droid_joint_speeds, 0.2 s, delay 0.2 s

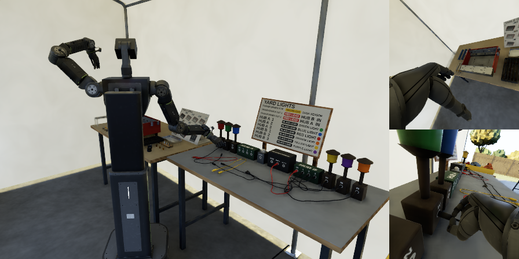R joints 15 13 47 59 -58 -68 127, 310 -657 860, 17 -51 -84, -85 -50 14, 0, tips 14 31 90, 16 46 92, 5 38 53, -8 36 47, -18 35 43. L joints -8 131 35 97 117 -70 29, 480 305 1465, 0 0 -100, -100 0 0, 81, tips 13 10 103, 18 -89 104, 3 -90 105, -11 -90 102, -24 -88 86. Torso joints 890. Base. Camera -1617 -314 1570, 96 -6 -28, -6 -100 0

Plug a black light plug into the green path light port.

[0.00, 0.01, 0.00, -0.01, 0.00, 0.00, 0.00, 0.99, 0.000, 0.000, 0.000, 0.000, 0.000, 0.000, 0.000, 0.000, 0.000, 0.000, 0.000, 0.000, 0.000, 0.000, 0.000, 0.00, 0.01, 0.00, 0.00, 0.00, 0.00, 0.00, 0.00, 0.000, 0.000, 0.000, 0.000, 0.000, 0.000, 0.000, 0.000, 0.000, 0.000, 0.000, 0.000, 0.000, 0.000, 0.000, 0.000, 0.000, 0.000, 0.00]
